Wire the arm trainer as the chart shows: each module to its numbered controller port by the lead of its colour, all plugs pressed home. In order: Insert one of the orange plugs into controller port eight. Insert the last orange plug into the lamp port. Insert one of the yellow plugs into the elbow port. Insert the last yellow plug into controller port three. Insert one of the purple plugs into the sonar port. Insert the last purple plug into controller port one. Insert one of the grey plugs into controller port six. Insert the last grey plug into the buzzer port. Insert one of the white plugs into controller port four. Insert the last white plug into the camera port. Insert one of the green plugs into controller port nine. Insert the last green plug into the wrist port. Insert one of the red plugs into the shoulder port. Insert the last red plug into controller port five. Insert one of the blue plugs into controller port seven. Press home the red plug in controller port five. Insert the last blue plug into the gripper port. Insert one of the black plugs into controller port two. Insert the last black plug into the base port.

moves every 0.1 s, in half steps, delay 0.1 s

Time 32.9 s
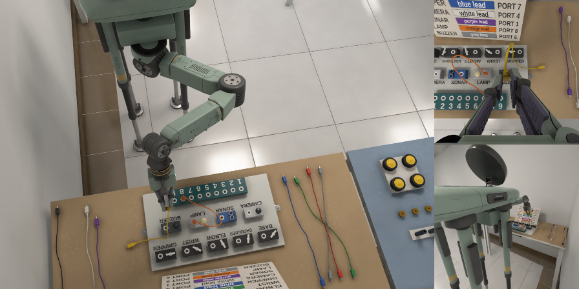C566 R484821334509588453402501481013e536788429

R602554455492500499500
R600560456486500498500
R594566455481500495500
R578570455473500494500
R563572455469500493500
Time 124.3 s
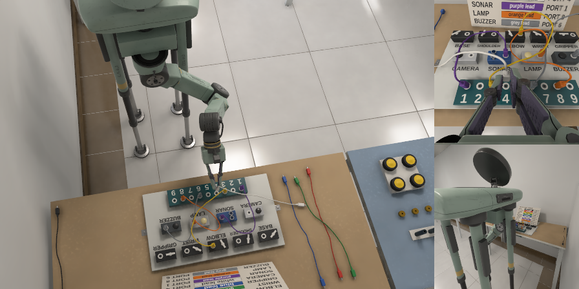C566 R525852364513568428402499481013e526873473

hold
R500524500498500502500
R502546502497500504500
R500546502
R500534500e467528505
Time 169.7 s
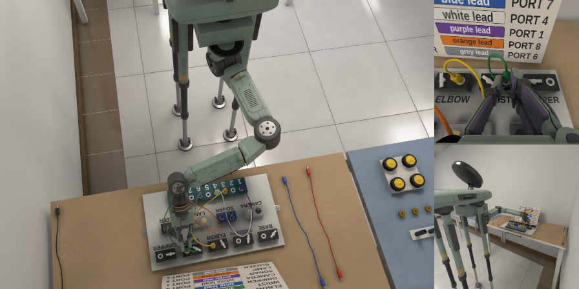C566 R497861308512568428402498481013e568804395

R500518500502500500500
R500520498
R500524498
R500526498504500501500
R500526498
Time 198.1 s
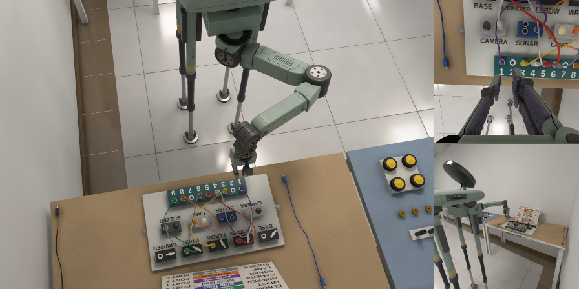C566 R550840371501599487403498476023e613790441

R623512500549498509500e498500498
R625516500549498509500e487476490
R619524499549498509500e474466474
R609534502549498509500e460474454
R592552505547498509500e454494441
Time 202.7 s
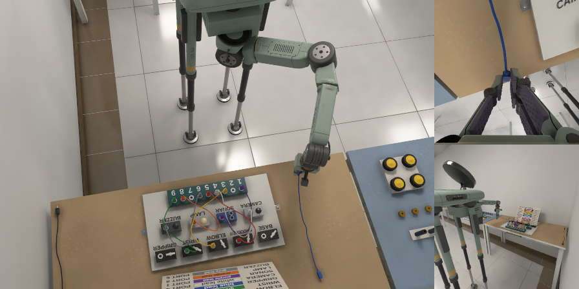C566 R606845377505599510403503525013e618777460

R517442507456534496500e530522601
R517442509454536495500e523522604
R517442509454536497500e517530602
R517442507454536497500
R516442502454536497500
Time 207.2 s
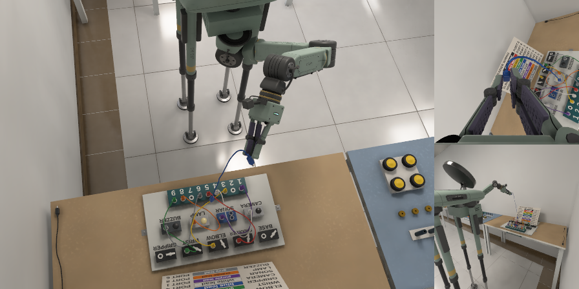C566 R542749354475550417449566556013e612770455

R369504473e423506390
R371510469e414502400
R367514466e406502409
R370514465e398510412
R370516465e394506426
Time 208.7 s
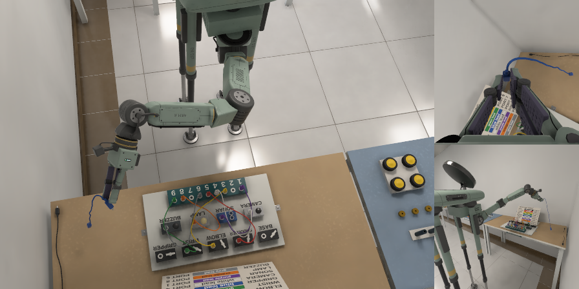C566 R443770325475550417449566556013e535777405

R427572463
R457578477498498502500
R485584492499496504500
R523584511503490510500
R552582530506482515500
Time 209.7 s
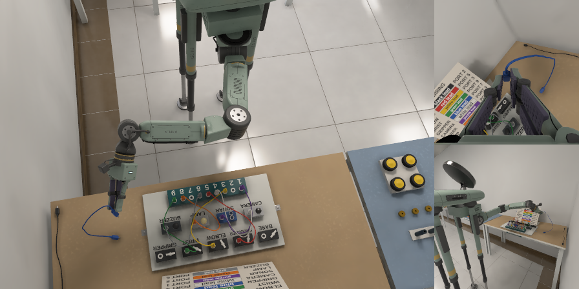C566 R444808331486551415426551543013e540795400

R588560563513464522500e556528502
R591560566513464524500e559502509
R591562566511462524500e565480514
R591562566513462524500e562470517
R590562562513464522500e562470519
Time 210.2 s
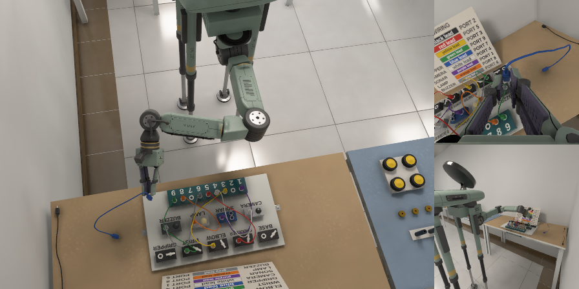C566 R468824349500556417406528519013e557799402

R593564554513464522500e564482521
R593566544511466524500e565486526
R587568525511468522500e561502525
R578566507510472518500
R554558492508482511500
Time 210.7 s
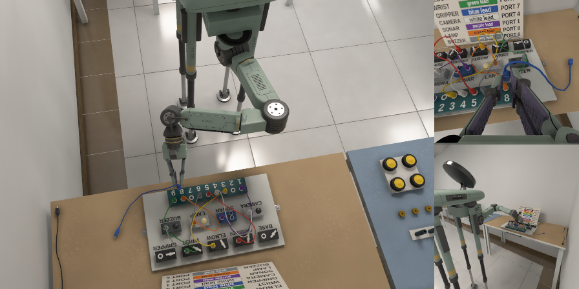C566 R491841362511565425401506491013e575796408

R537546485505488507500
R520528489
R509512493500498502500
R502504498
hold
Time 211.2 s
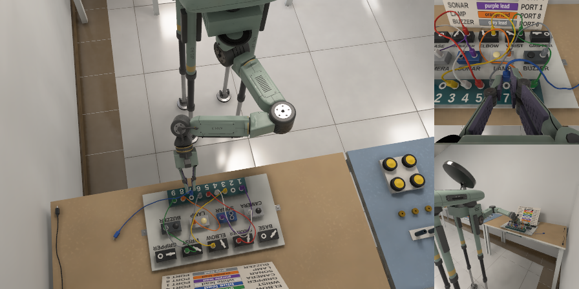C566 R500851360514568428402501481013e581802410

R500500500
hold
R500504500
R500524500
R500546500500500502500
R500546500
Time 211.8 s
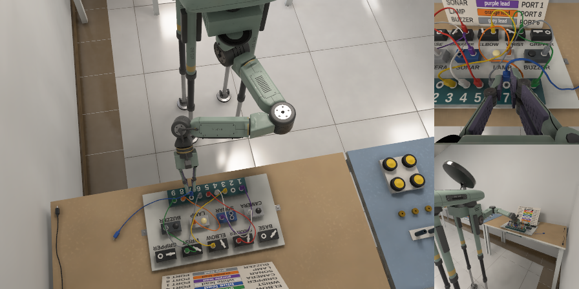C566 R500855360514568428402500481013e581803410

R500532500
R500522500
R500520500
R500518500502500500500
R500520500
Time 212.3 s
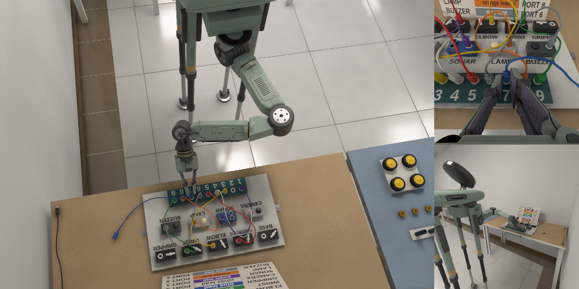C566 R500862360514568428402499481013e581808410

R500524498504500501500
R500526498506500501500
R500524498
hold
hold
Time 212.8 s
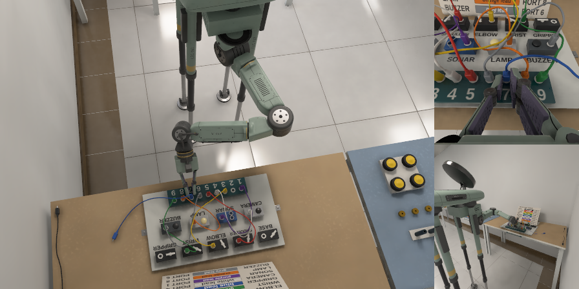C566 R500864360514568428402499480013e581809410

R500508500502500500500
R500502500500500500510
R500500500502500500507
hold
hold
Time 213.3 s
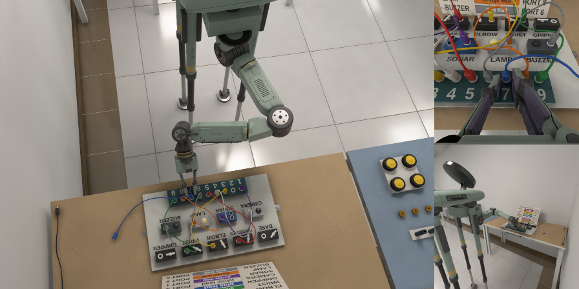C566 R500864360514568428402499480020e581809410

R500496500
R499482510506500501500
R497468520512500502500
R496458526516500502500
R500456528516500502500
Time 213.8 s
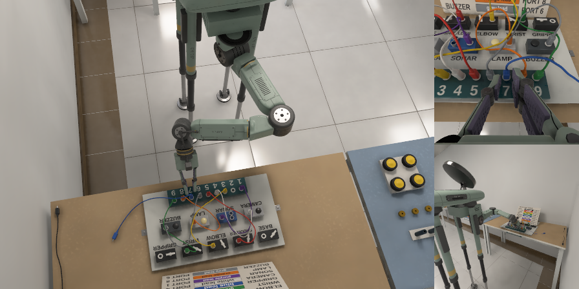C566 R500859362513572432402499480020e581808410

R516466527512500502500
R535478521508500501500
R552490516
R559498513
R553506508498500500500
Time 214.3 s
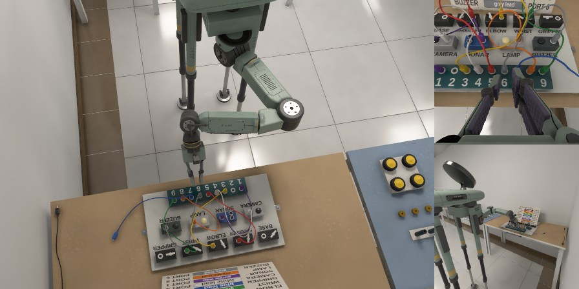C566 R508853368512578438402500480020e589804415

R544510502494500499500e540496532
R527520494488500496500
R514528484484500496500
R507532479482500495500
R505532479482500495500
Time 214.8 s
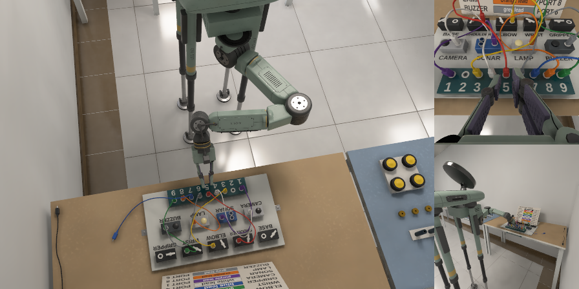C566 R516858367513571431402500481020e597805421

R503526480488500498500
R503520480494500499500
R505514482
R502510484
R501506490
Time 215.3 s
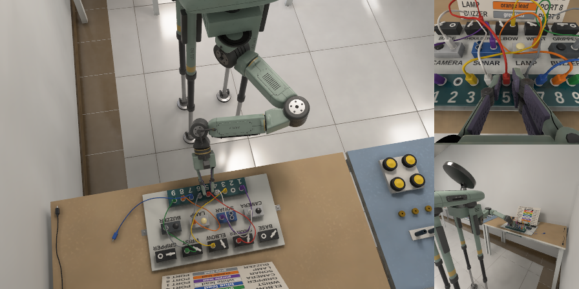C566 R517863362515566426402500481020e596808420

hold
hold
hold
R500500500500500500480
hold
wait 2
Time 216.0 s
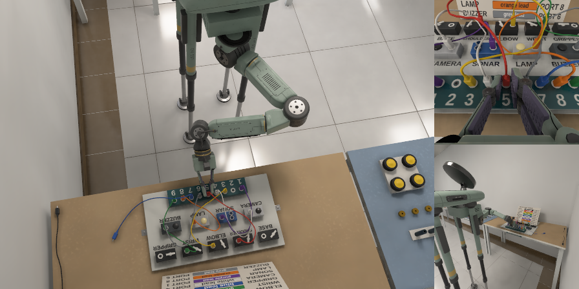C566 R517864361515566426402500481014e596809420

hold
hold
hold
hold
R500504500502500500500
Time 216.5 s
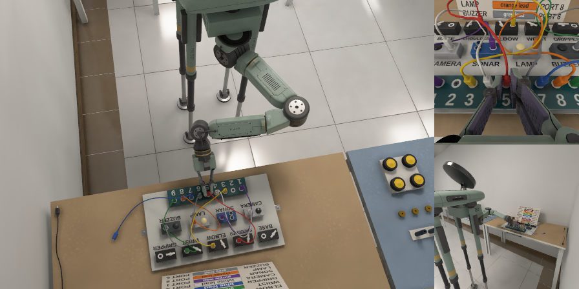C566 R517864361515566426402500481013e596809420

R500508500
R500514500504500501500
R500518500
R500520500
hold
hold
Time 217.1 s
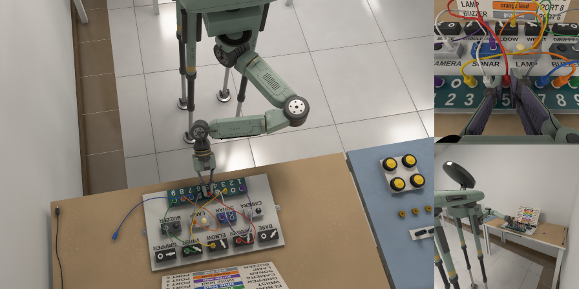C566 R517864361515565426402500480013e596809420

R500510500504500501500
R500502500500500500510
R500500500500500500507
hold
hold
R500494502502500500500
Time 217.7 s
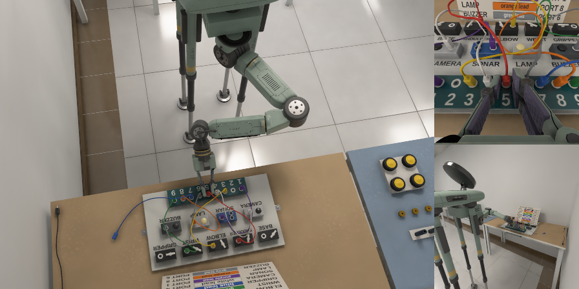C566 R517864361515565425402500480020e596809420

R498476514508500501500
R494456525516500502500
R494434529518500503500
R496416528516500502500
R497404518510500503500
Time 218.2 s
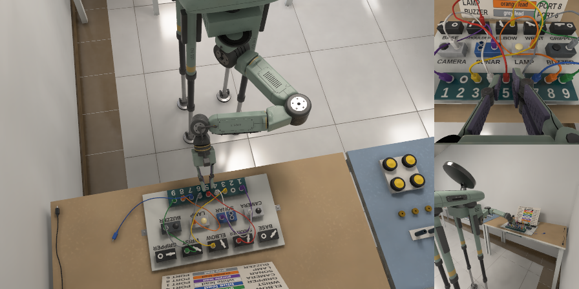C566 R516855365514572432402500481020e597805421

R499402508506500501500
R500416502
R498434500
R500462500
hold
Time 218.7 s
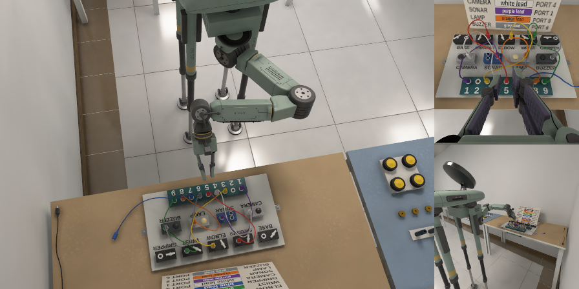C566 R516832368513575435402500481020e597794423

hold
hold
B500499500
B499496500
B499491500
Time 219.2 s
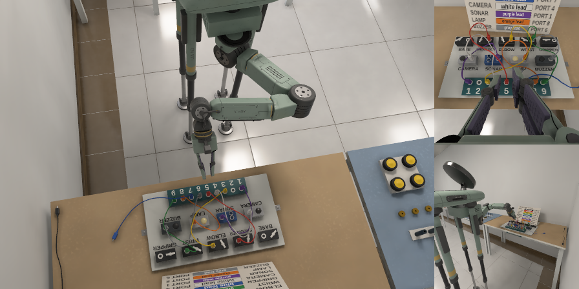C566 R516831368513575435402500481020e597793423

R498500500 B498486500
B497482500
B497478500
B496474500
B496471500
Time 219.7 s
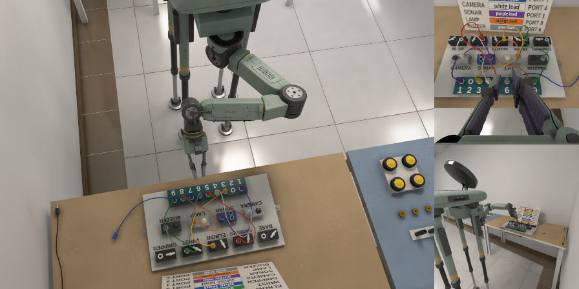C566 R506831367513575435402500481020e589793422

B495467499
B495464499
B494462500
B494459500
B493457500
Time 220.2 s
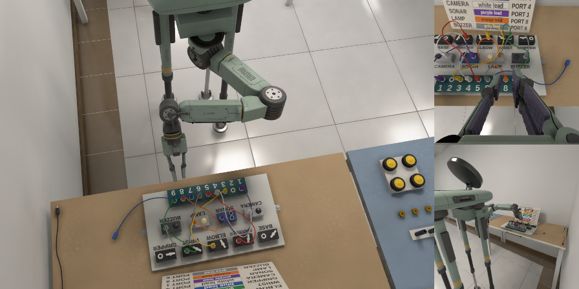C566 R487831365513575435402500481020e571793420

B493456500
B493455500
B494456499
B494456499
B493456500
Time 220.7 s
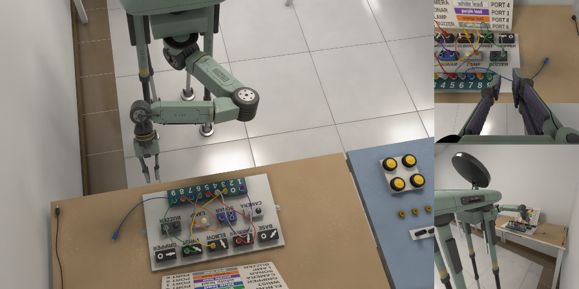C566 R463831363513575435402500481020e547793418

B493458500
B494460500
B495462499
B495465500
B495467500
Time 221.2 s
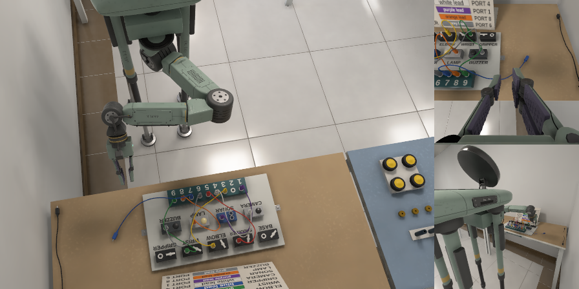C566 R441831361513575435402500481020e524793416

B495470500
B496475499
B497479500
B498483500
B498488500
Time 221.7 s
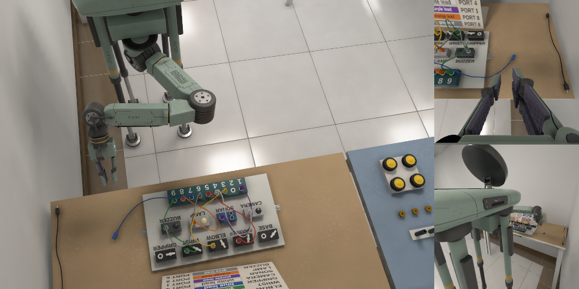C566 R427831360513575435402500481020e509793415

B499492500
hold
hold
hold
hold
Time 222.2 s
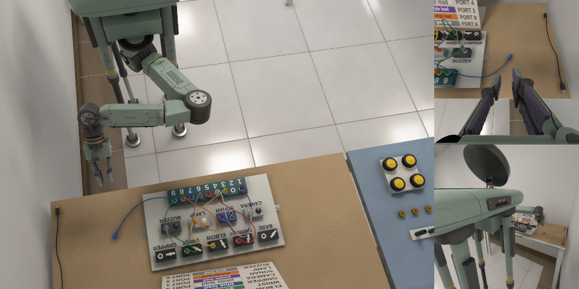C566 R425831360513575435402500481020e506793414

hold
R501506492501490510510
R502510486503478521500
R503514480504468527500
R503516476503462533500
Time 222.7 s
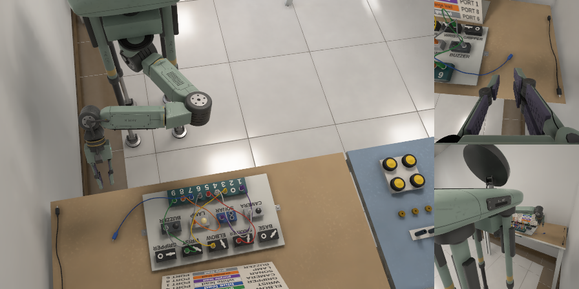C566 R425832358512577438405491471029e506796414

R506520475505458537500
R506520473505456539500
R504520472505456539500
R504520472504456541500
R504520472504456541500
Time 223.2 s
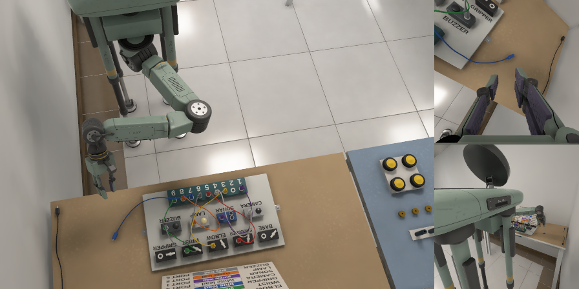C566 R426837351507583445432464436030e505807412

R504520470505456539500
R504520470505456539500
R504520472505456539500
R504520472505456539500
R504520472505456539500
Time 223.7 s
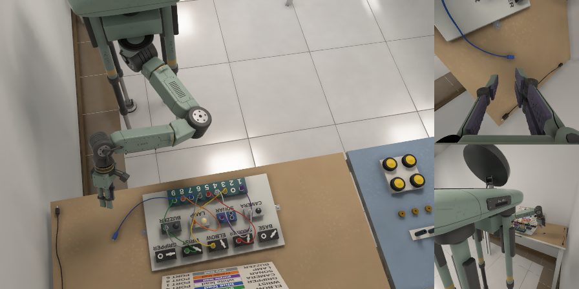C566 R427843343497587450479451415030e505819412

R504520470505454539500
R504518472505456539500
R504518472503456539500
R504520472503456539500
R504520472505458539500
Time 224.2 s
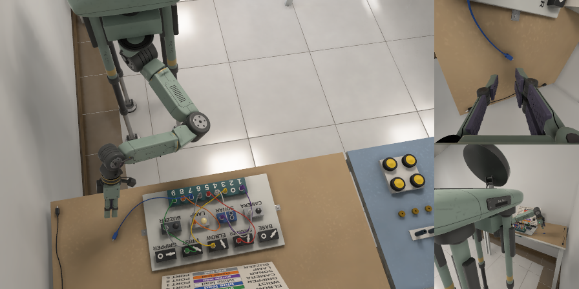C566 R428848336486586450533457416030e503832414

R502514472503460537500e471572508
R502512472503458537500e424622505
R502516472505458539500e380648507
R504522472505458537500e361632512
R506522473503458535500e358602516
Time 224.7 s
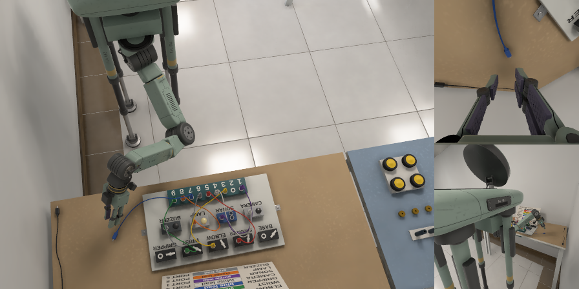C566 R429852328475581447573480435030e488858416

R505520477504462529500e373572514
R505516482503470523500e399546512
R501510490502480514500e432526508
R501504494e467512505
R500500498498496502500
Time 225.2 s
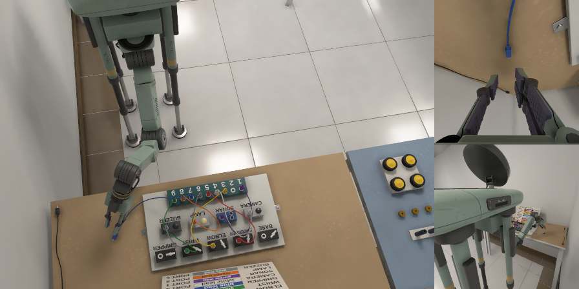C566 R430856323472577443590500457030e460875419

hold
R498500500500500500500
hold
hold
R500512498498498500500
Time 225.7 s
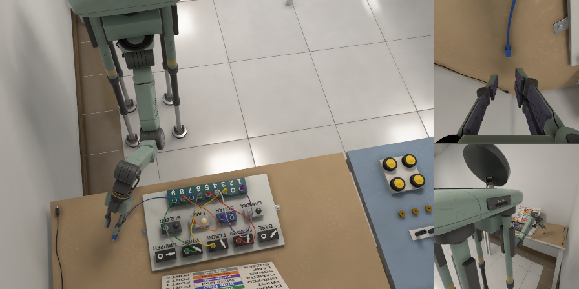C566 R430856323472577442591501457030e458875419

R501530496496496499500
R499548496494496499500
R499556496492496499500
R499552496492496499500
R500546498496496499500
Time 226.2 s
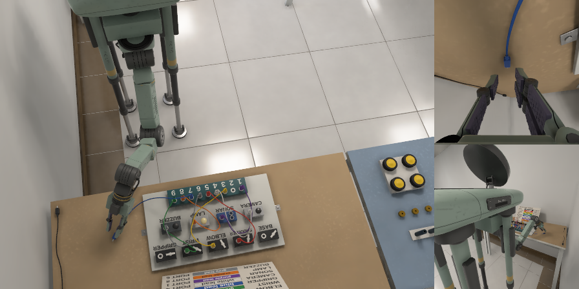C566 R430866322475574438592498460030e457881425

R500538500498498500500
R500528500
R500516500
hold
hold
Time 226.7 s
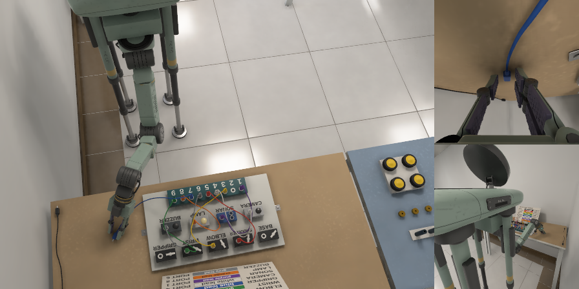C566 R430874322476573436592497462030e456885431

R500502500500500500470
hold
hold
hold
hold
hold
